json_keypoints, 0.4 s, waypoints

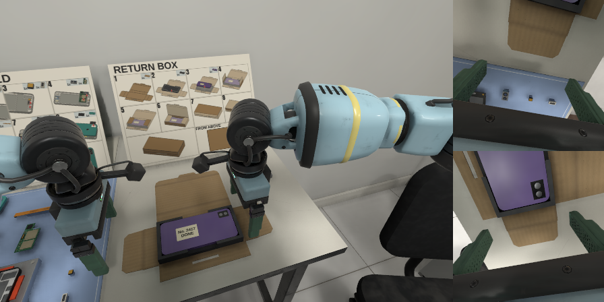R 510 -135 53, 0 0 -100, 100 3 0, 108. L 505 141 62, -1 2 -100, -100 -2 1, 110. Base. Camera 223 -22 444, 77 -20 -61, -25 -97 0
{"right": {"points": [510.1, -135.3, 173.3, 446.5, -137.2, 53.2, 574.3, -133.6, 53.5]}, "left": {"points": [506.3, 138.8, 181.6, 440.3, 139.3, 62.2, 570.2, 142.3, 61.1]}, "base": [0.0, 0.0, 0.000]}

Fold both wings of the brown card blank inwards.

{"right": {"points": [511.0, -192.6, 168.4, 447.5, -193.8, 48.2, 575.3, -190.1, 48.7]}, "left": {"points": [507.3, 118.5, 165.0, 441.8, 118.2, 45.3, 571.7, 122.2, 44.7]}, "base": [0.6, -0.1, 0.000]}
